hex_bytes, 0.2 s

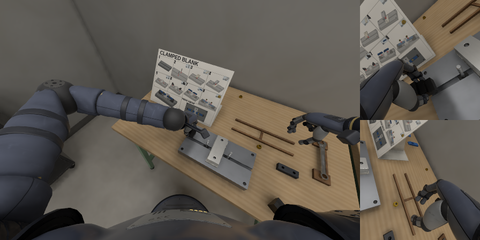R 425 411 233, -1 100 0, -19 0 98, 32, tips 14 24 124, 23 70 126, 7 71 126, -10 41 66, -21 39 59. L 44 512 318, -1 100 -1, -51 -1 -86, 26, tips 15 -26 124, 23 -67 125, 6 -67 125, -10 -42 56, -22 -42 51. Base. Camera 603, 0 80 59, 100 0 0

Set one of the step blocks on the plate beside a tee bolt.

800800800800800800AB380080080080080080080080080080080080080080080094F81E8867FD803816E08800800800800800800800800800800800800800800800800800800
